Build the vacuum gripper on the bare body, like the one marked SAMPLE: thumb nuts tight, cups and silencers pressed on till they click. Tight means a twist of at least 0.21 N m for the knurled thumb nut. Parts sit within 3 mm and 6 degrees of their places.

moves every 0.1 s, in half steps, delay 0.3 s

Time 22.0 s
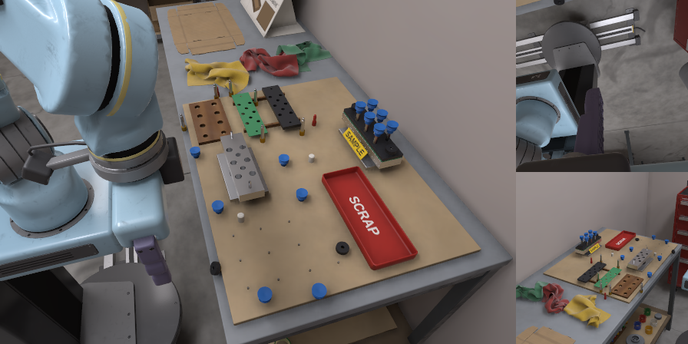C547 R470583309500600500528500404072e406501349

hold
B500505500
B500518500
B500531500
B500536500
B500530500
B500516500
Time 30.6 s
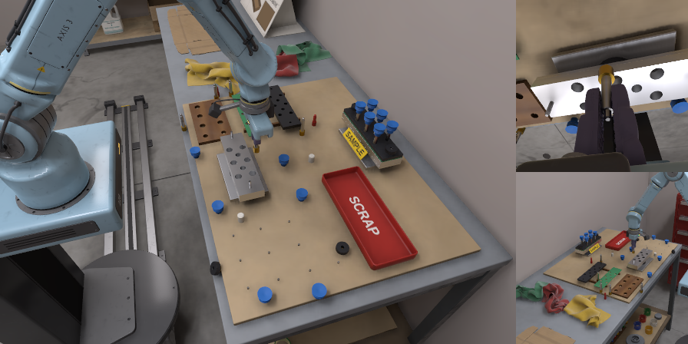C547 R496643409500600500529500404008e453526386

R498516487
R499512497
R500504500
hold
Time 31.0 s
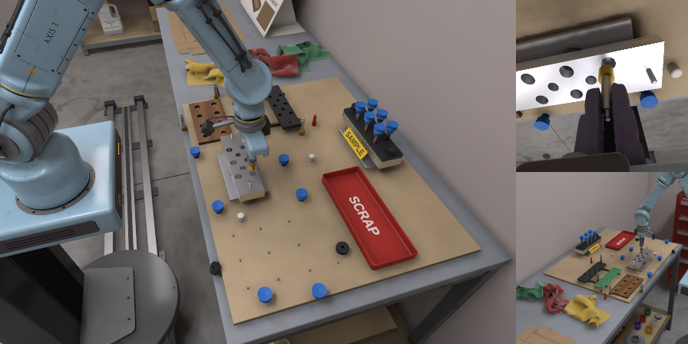C547 R494644397500600500529500404008e452525379

hold
R502502501
R503508499
R503510499
R503510499
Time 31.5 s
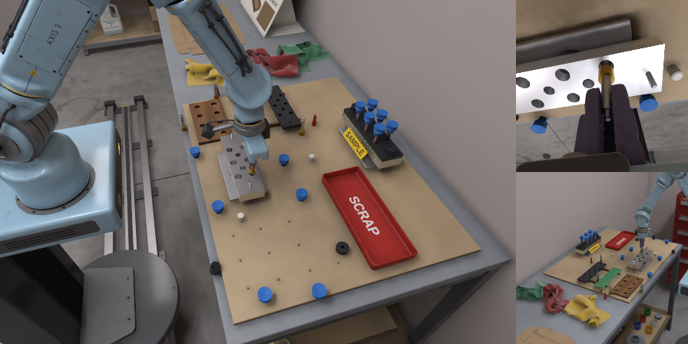C547 R494645396500600500529500404008e453526379

R500510500
R500512500
R500512500
R500512500
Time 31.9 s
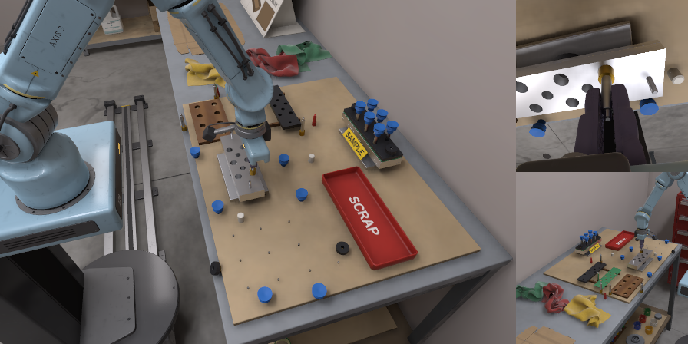C547 R494647396500600500529500404008e454527379

R500512500
R500508500
R500504500
hold
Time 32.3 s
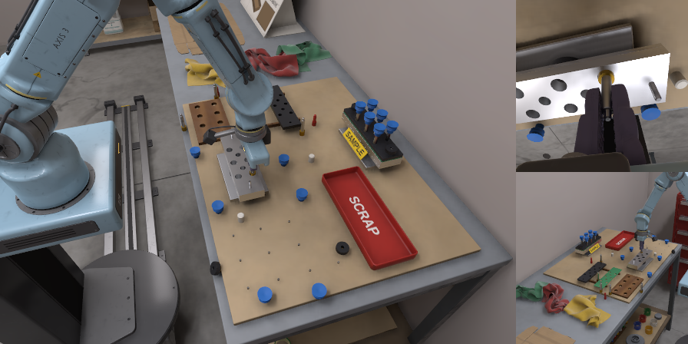C547 R494650396500600500529500404008e456528380

hold
R500500500
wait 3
R500500500500500500514
R500500500500500500512
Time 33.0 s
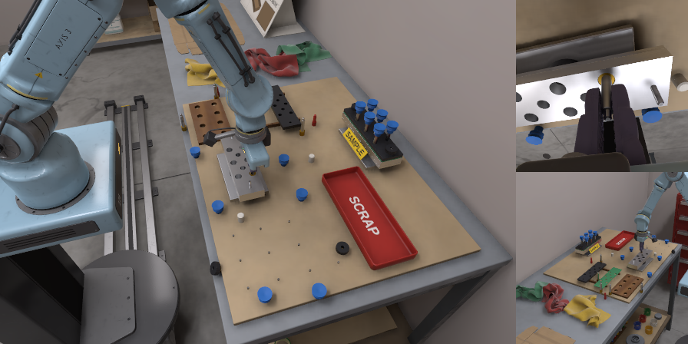C547 R494651396500600500529500404008e456529380

hold
hold
hold
R501500503
R500496507
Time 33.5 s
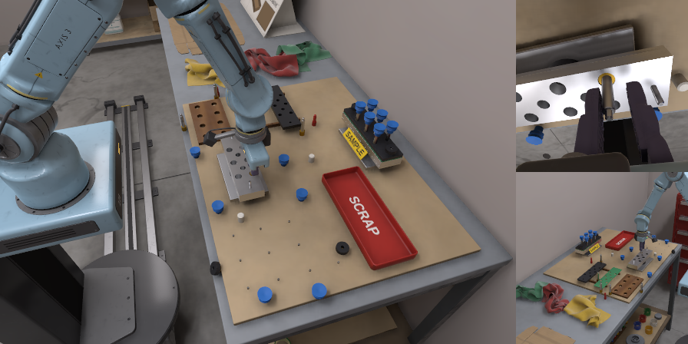C547 R494651396500600500529500404021e456529380

R500484504
R502472508
R512472523
R525482545500500500505
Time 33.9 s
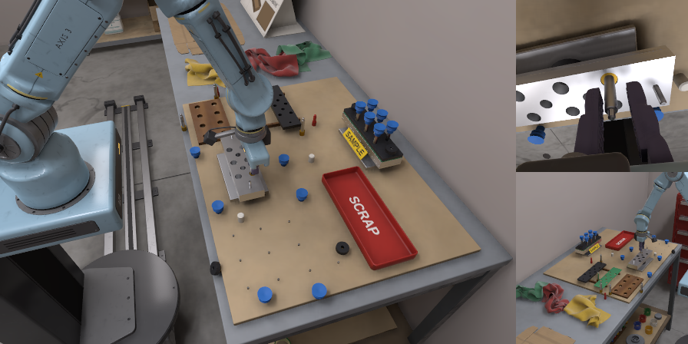C547 R494650397500600500529500404020e456529380

R537496566
R544504579
R547508586
R548508587
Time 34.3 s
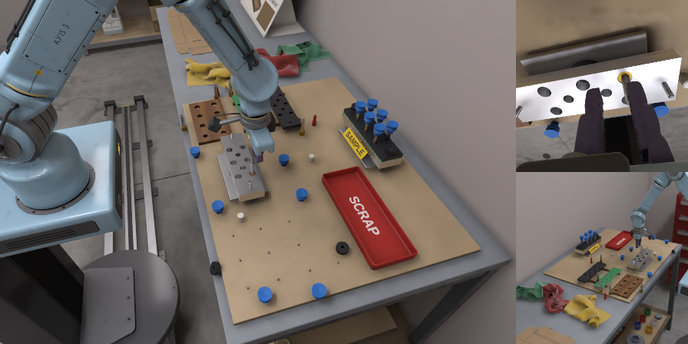C547 R498645404500600500529500404024e454527382

R550506588
R551506586
R551506586
R548508580
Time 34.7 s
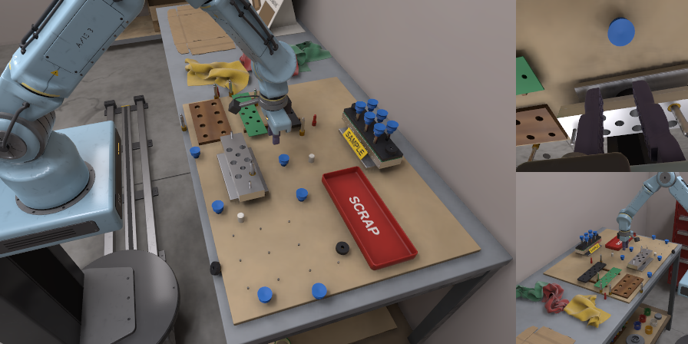C547 R508647422500600500529500404025e460534393

R539508567
R533508554
R524508538
R516508524
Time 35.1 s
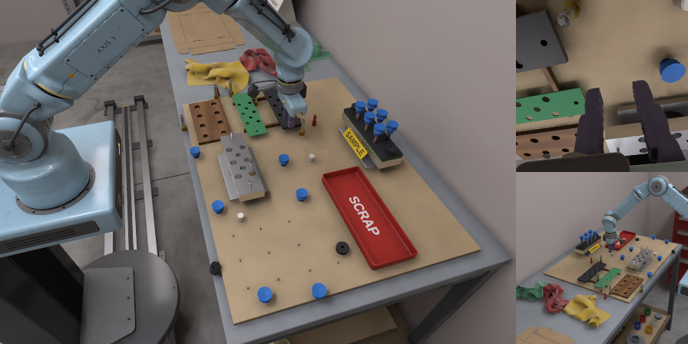C547 R519648440500600500529500404025e465545404

hold
hold
hold
R500500500
